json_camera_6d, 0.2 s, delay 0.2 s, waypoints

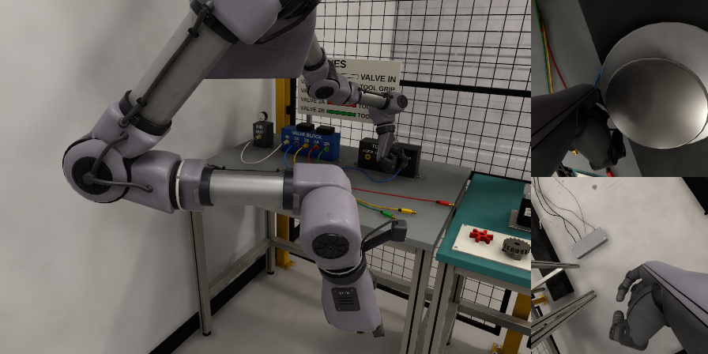R 169 199 641, 34 20 92, 8 97 -24, 5, tips 15 32 109, 22 61 109, 5 43 74, -11 40 66, -27 37 60. L 471 -24 1349, 71 68 -15, 67 -73 -16, 0, tips 13 -39 107, 21 -53 109, 5 -45 62, -12 -43 56, -28 -40 51. Base. Camera 559, -2 -92 -39
{"right": {"position": [0.169, 0.199, 0.641], "rotation": [0.937, -0.155, -0.314, 0.079, 0.967, -0.240], "gripper": 0.005, "thumb": [0.015, 0.032, 0.109], "index": [0.022, 0.061, 0.109], "middle": [0.005, 0.043, 0.074], "ring": [-0.011, 0.040, 0.066], "little": [-0.027, 0.037, 0.060]}, "left": {"position": [0.471, -0.024, 1.349], "rotation": [0.223, -0.016, 0.975, 0.665, -0.729, -0.164], "gripper": 0.000, "thumb": [0.013, -0.039, 0.107], "index": [0.021, -0.053, 0.109], "middle": [0.005, -0.045, 0.062], "ring": [-0.012, -0.043, 0.056], "little": [-0.028, -0.040, 0.051]}, "base": [0.000, 0.000, 0.000]}

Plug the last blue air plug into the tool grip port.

{"right": {"position": [0.169, 0.199, 0.641], "rotation": [0.937, -0.153, -0.314, 0.079, 0.968, -0.238], "gripper": 0.004, "thumb": [0.016, 0.032, 0.109], "index": [0.022, 0.061, 0.109], "middle": [0.005, 0.043, 0.074], "ring": [-0.012, 0.041, 0.065], "little": [-0.027, 0.038, 0.059]}, "left": {"position": [0.472, -0.025, 1.352], "rotation": [0.312, -0.114, 0.943, 0.626, -0.723, -0.294], "gripper": 0.000, "thumb": [0.017, -0.049, 0.102], "index": [0.020, -0.044, 0.103], "middle": [0.005, -0.045, 0.062], "ring": [-0.011, -0.041, 0.057], "little": [-0.027, -0.040, 0.051]}, "base": [0.000, 0.000, -0.001]}
